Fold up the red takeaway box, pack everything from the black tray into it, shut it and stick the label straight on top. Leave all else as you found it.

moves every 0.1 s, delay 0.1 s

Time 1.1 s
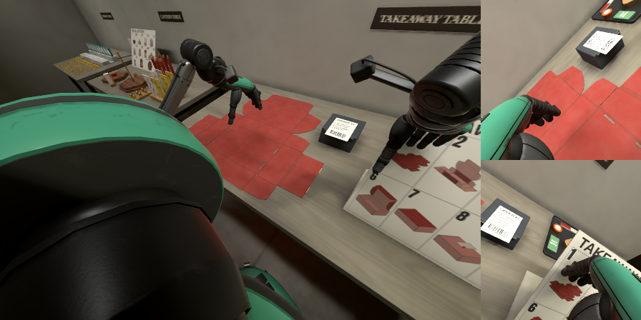C548 R570571311500600500580500560096t515488623i521606624m504606625r487607622l472604602e590547224 L496578371500600500420500440096t515512623i521394624m504394625r487393622l472396602e423579315 E553543

hold
E491499
E468495
E435491
E402486
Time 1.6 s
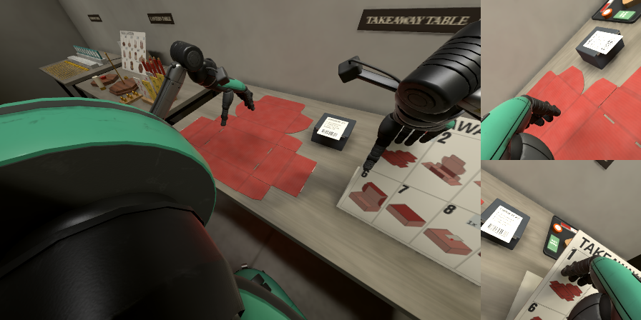C547 R561571319500600500573500568096t515488623i521606624m504606625r487607622l472604602e591547235 L480578369500600500427500432096t515512623i521394624m504394625r487393622l472396602e414579306 E546542

E376482
E363480
E364480
E379482
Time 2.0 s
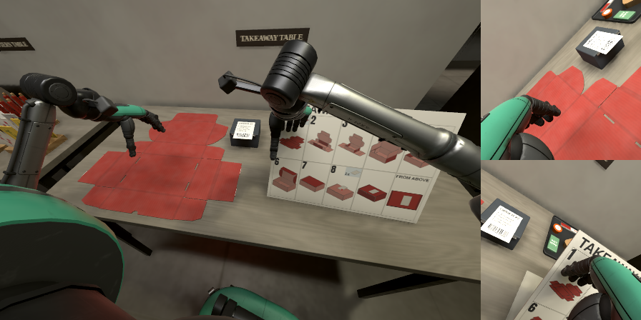C546 R513572337500600500533500594096t515488623i521606624m504606625r487607622l472604602e578548276 L418578344500600500467500406096t515512623i521394624m504394625r487393622l472396602e389579258 E519538

E406486
E442492
hold
hold
